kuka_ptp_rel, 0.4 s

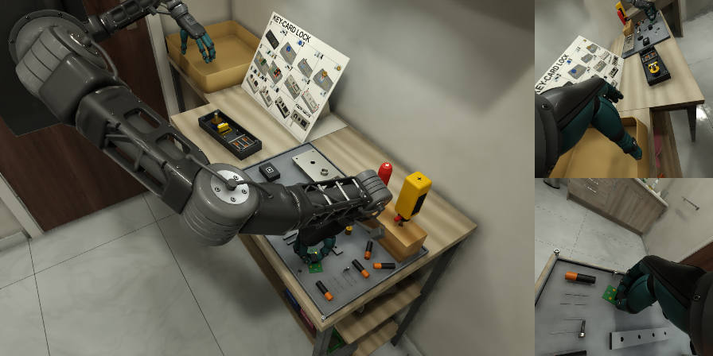R joints 37 61 -56 67 89 -102 -155, 382 -512 25, 0 -1 -100, -91 42 0, 13, tips 15 32 125, 24 61 125, 6 60 126, -10 40 66. L joints 8 42 2 103 74 -86 -53, 473 336 153, 0 -1 -100, -42 91 -1, 96, tips 15 12 123, 21 -106 124, 4 -106 125, -13 -107 122. Torso joints 420. Base. Camera 33 -870 783, 37 60 -71, 85 -53 -1

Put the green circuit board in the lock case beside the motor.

R: PTP_REL {A1 0.05, A2 0.33, A3 0.14, A4 0.48, A5 0.16, A6 -0.25, A7 0.22}
R: GRIP(0.0)
R: SET_thumb({thumb_x 2.1, thumb_y 14.6, thumb_z -6.2})
R: SET_index({index_x -0.8, index_y -5.4, index_z -1.7})
R: SET_middle({middle_x -0.9, middle_y -5.0, middle_z -2.2})
R: SET_ring({ring_x 0.0, ring_y 0.0, ring_z -3.1})
